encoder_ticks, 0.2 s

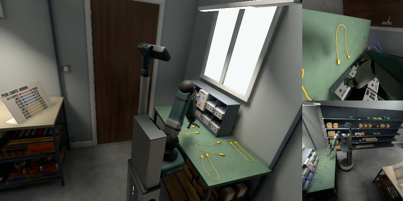R joints -31 18 131 -19 -76, 521 243 142, 75 -23 -62, 11 97 -23, 22, tips 15 21 124, 15 72 126, 7 44 74. Torso joints 637. Base. Camera -460 -672 918, 43 80 -41, 90 -43 10
1695,2249,3538,1831,1188,22,15,21,124,15,72,126,7,44,74,637,0,0,2048

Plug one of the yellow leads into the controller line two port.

1648,2330,3463,1772,1190,22,15,21,124,15,72,126,7,44,74,637,0,0,2048
